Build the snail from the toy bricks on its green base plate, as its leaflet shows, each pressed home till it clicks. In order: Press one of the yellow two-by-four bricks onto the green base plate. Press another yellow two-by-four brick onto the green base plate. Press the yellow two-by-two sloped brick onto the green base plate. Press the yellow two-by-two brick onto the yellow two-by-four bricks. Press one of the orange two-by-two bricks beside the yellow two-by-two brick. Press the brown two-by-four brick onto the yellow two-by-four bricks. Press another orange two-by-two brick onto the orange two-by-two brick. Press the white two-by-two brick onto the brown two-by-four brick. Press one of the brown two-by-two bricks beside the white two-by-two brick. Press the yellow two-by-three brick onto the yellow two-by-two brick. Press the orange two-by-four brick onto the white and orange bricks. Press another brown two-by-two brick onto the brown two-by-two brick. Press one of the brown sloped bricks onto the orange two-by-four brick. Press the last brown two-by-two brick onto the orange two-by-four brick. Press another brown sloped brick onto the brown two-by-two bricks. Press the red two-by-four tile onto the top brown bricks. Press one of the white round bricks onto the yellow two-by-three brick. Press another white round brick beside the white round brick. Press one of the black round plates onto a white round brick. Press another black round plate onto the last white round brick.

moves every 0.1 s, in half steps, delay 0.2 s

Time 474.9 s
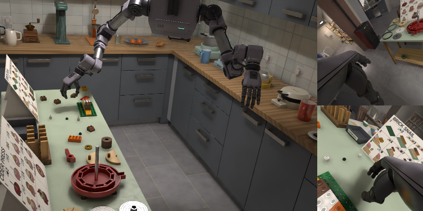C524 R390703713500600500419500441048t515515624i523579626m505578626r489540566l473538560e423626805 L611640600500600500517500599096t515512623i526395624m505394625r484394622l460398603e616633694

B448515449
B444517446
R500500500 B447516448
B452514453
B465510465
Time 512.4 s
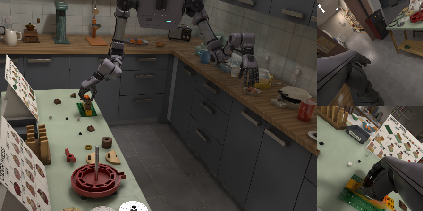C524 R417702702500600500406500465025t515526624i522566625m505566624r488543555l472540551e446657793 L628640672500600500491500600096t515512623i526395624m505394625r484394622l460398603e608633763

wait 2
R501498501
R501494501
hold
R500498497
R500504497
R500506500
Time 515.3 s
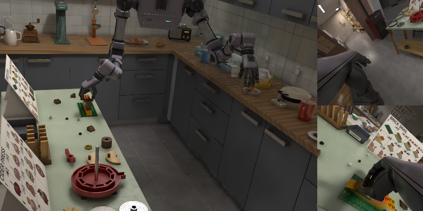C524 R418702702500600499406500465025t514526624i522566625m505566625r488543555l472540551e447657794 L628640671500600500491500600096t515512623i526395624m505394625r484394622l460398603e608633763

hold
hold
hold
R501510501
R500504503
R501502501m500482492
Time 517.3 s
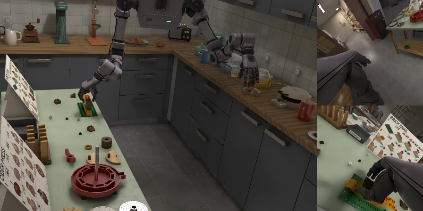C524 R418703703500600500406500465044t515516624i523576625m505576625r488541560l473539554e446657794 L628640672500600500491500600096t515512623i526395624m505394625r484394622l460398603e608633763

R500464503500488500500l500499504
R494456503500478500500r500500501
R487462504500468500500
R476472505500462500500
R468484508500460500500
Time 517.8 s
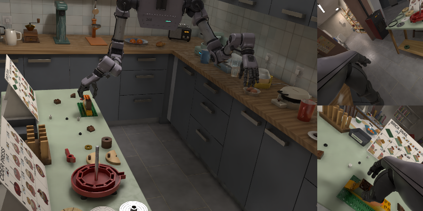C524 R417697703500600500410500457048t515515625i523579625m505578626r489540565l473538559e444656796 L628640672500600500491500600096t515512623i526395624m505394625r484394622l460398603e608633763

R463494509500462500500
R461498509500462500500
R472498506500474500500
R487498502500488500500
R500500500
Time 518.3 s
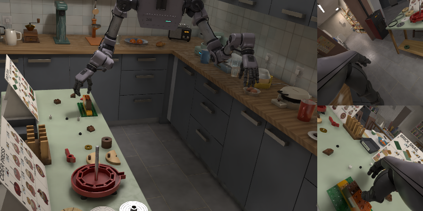C524 R409693705500600500430500429048t515515625i523579625m505578626r489540566l473538560e425651805 L628640672500600500491500600096t515512623i526395624m505394625r484394622l460398603e608633763

hold
hold
B502503495
B506510484
B512519468
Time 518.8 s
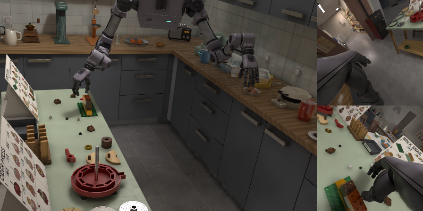C524 R408693705500600500434500425048t515515625i523579625m505578626r489540566l473538560e421650806 L628640672500600500491500600096t515512623i526395624m505394625r484394622l460398603e608633763

B517527454
B522533442
B525538434
B528542427
B529543425
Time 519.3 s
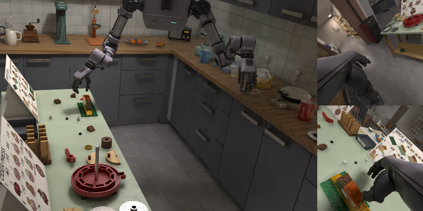C524 R406693714500600500423500436048t515515625i523579625m505578626r489540566l473538560e432650811 L618640648500600500506500600096t515512623i526395624m505394625r484394622l460398603e613633745

B529543425
R499500497500500500500 B526539431
B523535439
B518529450
B513522463
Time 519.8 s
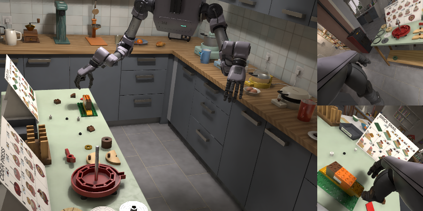C524 R407693730500600500409500458048t515515625i523579625m505578626r489540566l473538560e458650817 L595640611500600500532500595096t515512623i526395624m505394625r484394622l460398603e614632706

B508513477
R499500502
hold
hold
hold
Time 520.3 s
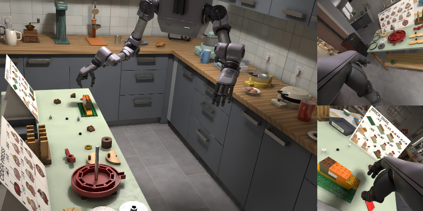C524 R408693736500600500406500467048t515515625i523579625m505578626r489540566l473538560e469650817 L583640599500600500541500591096t515512623i526395624m505394625r484394622l460398603e611633688

hold
hold
R489500510500486500500
R478500521500470500500
R469500529500462500500
R471500525500462500500
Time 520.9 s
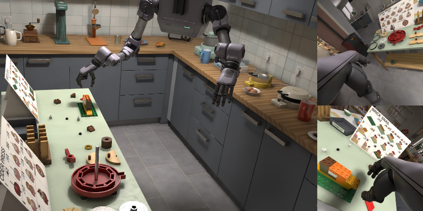C524 R408693736500600500407500464048t515515625i523579625m505578626r489540566l473538560e468649819 L584640599500600500541500591096t515512623i526395624m505394625r484394622l460398603e611633689

R473500524500464500500
R472500526500464500500
R472500528498462499500
R472500526498462499500
R472500526501462498500
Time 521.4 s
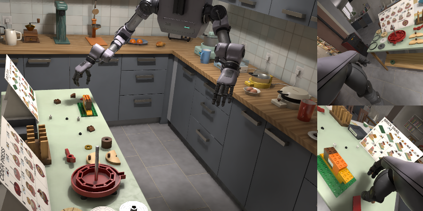C524 R400693743500600500424500435048t515515625i523579625m505578626r489540566l473538560e450632835 L584640599500600500541500591096t515512623i526395624m505394625r484394622l460398603e611633689

R473500524501464498500
R473502524500464500500
R475504524500464500500
R475508522500464500500
R475512522500462500500
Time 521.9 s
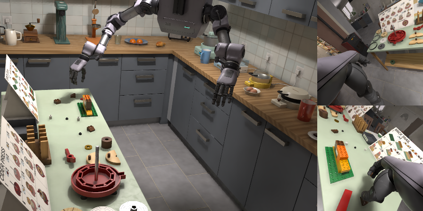C524 R393693750500600500450500413048t515515625i523579625m505578626r489540566l473538560e433611840 L584640599500600500541500591096t515512623i526395624m505394625r484394622l460398603e611633689

R475518522500464500500
R476522520500464500500
R481526518500464500500
R488530513501462498500
R494532509501462498500
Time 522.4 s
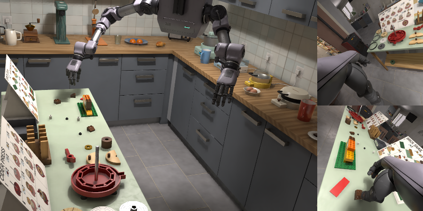C524 R387697756499600500481500402048t515515625i523579625m505578626r489540566l473538560e426603837 L584640599500600500541500591096t515512623i526395624m505394625r484394622l460398603e611633689

R495534503500462500500
R498536501500468500500
R500536500500474500500
R502524499500484500500
R500512500
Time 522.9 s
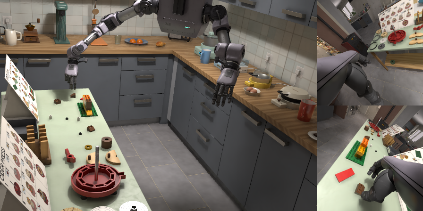C524 R384706758500600500513500401048t515515625i523579625m505578626r489540566l473538560e428614829 L584640599500600500541500591096t515512623i526395624m505394625r484394622l460398603e611633689

hold
hold
hold
R499522504500498500500t500502500i500499501m500498500
R497542505t500503499i500499500m500498499
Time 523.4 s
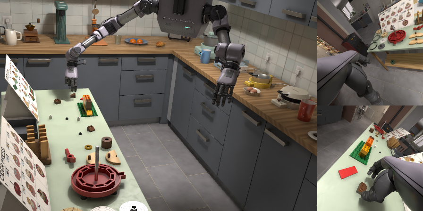C524 R385709758500600500520500402048t515515625i523579625m505578626r489540566l473538560e429619826 L584640599500600500541500591096t515512623i526395624m505394625r484394622l460398603e611633689

R499552504500498500500t501512498i500494500m500494498r500500499l500500498
R498544501t500501500i500498500m500499500r500500501l500499500
R499530502l500500501
R500514500r500500501l500500501
hold
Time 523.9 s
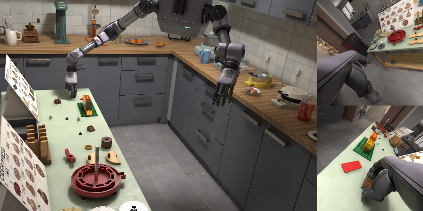C524 R384719759500600499522499402038t515522624i523575625m505575625r489540566l473537559e432626819 L584640599500600500541500591096t515512623i526395624m505394625r484394622l460398603e611633689

hold
hold
R500502500t500504500i500496500m500496500
Rt500506500i500495500m500495500
Ri500495500m500495500
Rt500505500i499495500m500495500
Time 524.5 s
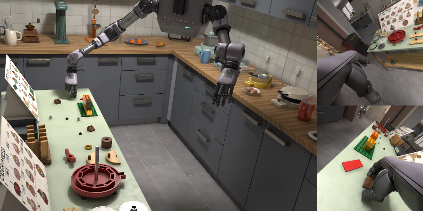C524 R384720759500600500522500402040t515519625i523574625m505574625r489540566l473538560e433628818 L584640599500600500541500591096t515512623i526395624m505394625r484394622l460398603e611633689

Rt500505500i499495500m500495500
Rt500505500i499495500m500495500
Rt500502500i500499500m500499500
Rt501517495i499492498m500493497r500500498l500500499
Rt503532488i499485495m500486494r500500497l500500497
Rt505541481i498479493m500480491
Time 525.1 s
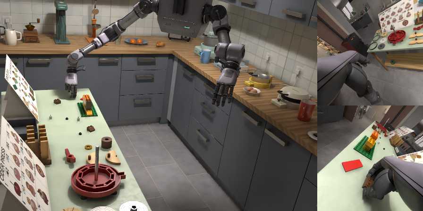C524 R384720759500600500522500402029t515524625i522568626m505568626r489540566l473538560e433628818 L584640599500600500541500591096t515512623i526395624m505394625r484394622l460398603e611633689

R500488500501504498500t505539482i498479492m500480491r500500497
R499464502500512500500t505540482i498477492m500478491r500500497l500500498
R498446501502522501500m500478490l500500498
R503442497500532500500r500500497l500500498
R507440488500538500500t506540481l500500498
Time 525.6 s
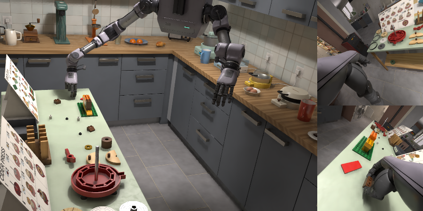C524 R384717759500600500518500402025t514528624i522568625m505568625r489540562l473538556e432625822 L584640599500600500541500591096t515512623i526395624m505394625r484394622l460398603e611633689

R513444483500538500500t507540481r500501497l500501498
R517448476498538499500
R523452469498540499500
R529460462498540499500r500501498l500501498
R533470455498540499500
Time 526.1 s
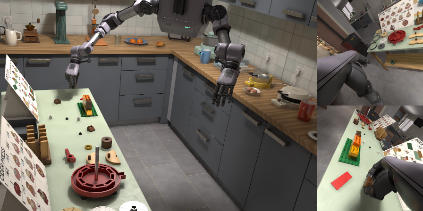C524 R386702756500600501486501401025t514527624i522567625m505568625r488541558l473538553e429610835 L584640599500600500541500591096t515512623i526395624m505394625r484394622l460398603e611633689

R533478453498540499500
R534484451500542500500r500501499l500501499
R534492451500540500500
R537496448500540500500
R534498449500540500500
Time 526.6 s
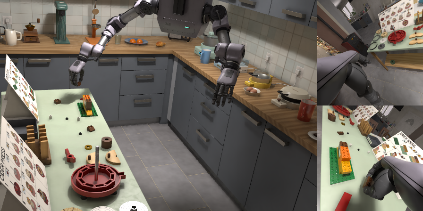C524 R394694744500600500453500412025t514528624i522567625m505568625r488542556l472539551e437619837 L584640599500600500541500591096t515512623i526395624m505394625r484394622l460398603e611633689

R534500449500540500500
R534500449499538502500
R534500449501538502500
R537500448502540501500
R537502448502540501500
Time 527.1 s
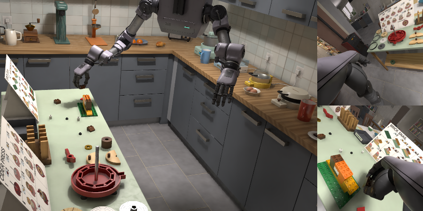C524 R403693731500600499425500434025t514528624i522567625m505568625r488542556l472540551e457644821 L584640599500600500541500591096t515512623i526395624m505394625r484394622l460398603e611633689

R533506453500536500500
R529510460500530500500
R519510474502520501500
R509510488
R501508496500502500500
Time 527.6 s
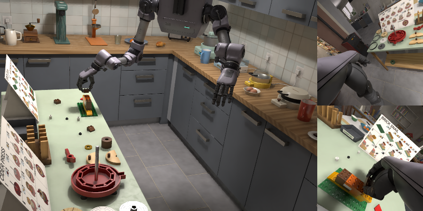C524 R412694719500600499407500463025t514528624i522567625m505568625r488542556l472540551e477655798 L584640599500600500541500591096t515512623i526395624m505394625r484394622l460398603e611633689

R500506500
hold
hold
hold
hold
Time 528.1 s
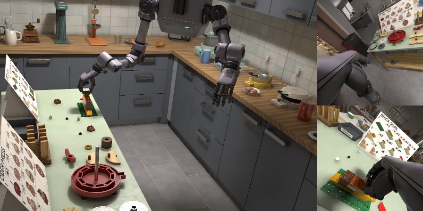C524 R413696717500600500406500466025t514528624i522567625m505568625r488542556l472540551e479656794 L584640599500600500541500591096t515512623i526395624m505394625r484394622l460398603e611633689

R502508501
R504514499
R505514497
R502510499
R500506500
hold
R500504500t508540481r500501500
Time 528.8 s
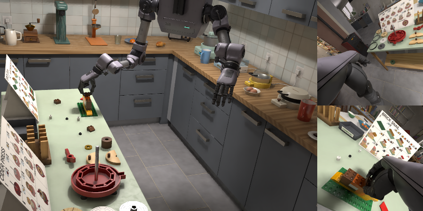C524 R414698716500600500406500466025t514528624i522567625m505568625r488542556l472540551e480656794 L584640599500600500541500591096t515512623i526395624m505394625r484394622l460398603e611633689

hold
hold
R500510500
R500518500t504541481m500481492
R500524500
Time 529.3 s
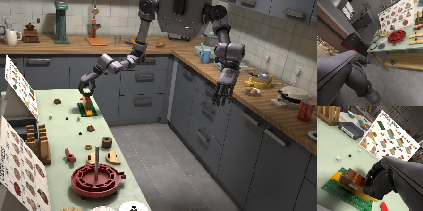C524 R413698717500600500406500466025t517527625i522567625m505566625r488543556l472540551e481656794 L584640599500600500541500591096t515512623i526395624m505394625r484394622l460398603e611633689

R502528501
hold
Rt504543481i498480493
hold
hold
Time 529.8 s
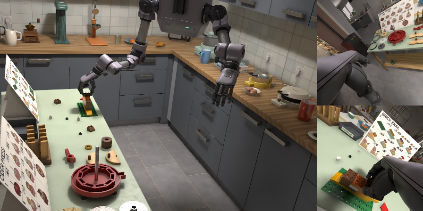C524 R413699716499600499406499466025t516525625i522565625m505564624r488543556l472540551e481656794 L583640599500600500541500591096t515512623i526395624m505394625r484394622l460398603e611633689

R503518505
R503510505
R503508505
R503508505
hold
